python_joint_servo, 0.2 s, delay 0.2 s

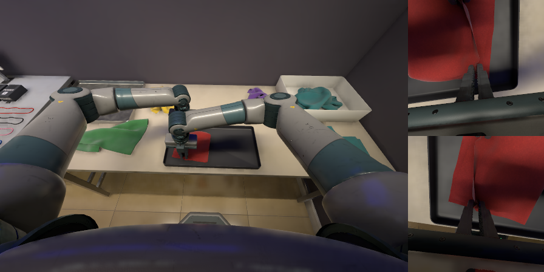R joints 70 3 -100 100 -112 81 -80, 454 112 20, 0 4 -100, 0 -100 -4, 13. L joints 72 27 -95 94 72 -80 -111, 596 120 21, 0 3 -100, 0 100 3, 8. Torso joints 766. Base. Camera 128 4 679, 56 2 -83, 3 -100 0
right.servo_j([1.227, 0.058, -1.737, 1.740, -1.958, 1.418, -1.402])
right.gripper.move(0.013)
left.servo_j([1.262, 0.478, -1.655, 1.643, 1.263, -1.394, -1.938])
left.gripper.move(0.008)
torso.move(0.766)
base.move(0.000, 0.000, 0.000)

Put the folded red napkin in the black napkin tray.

right.servo_j([1.227, 0.071, -1.740, 1.752, -1.959, 1.417, -1.403])
right.gripper.move(0.007)
left.servo_j([1.262, 0.459, -1.657, 1.632, 1.261, -1.402, -1.930])
left.gripper.move(0.003)
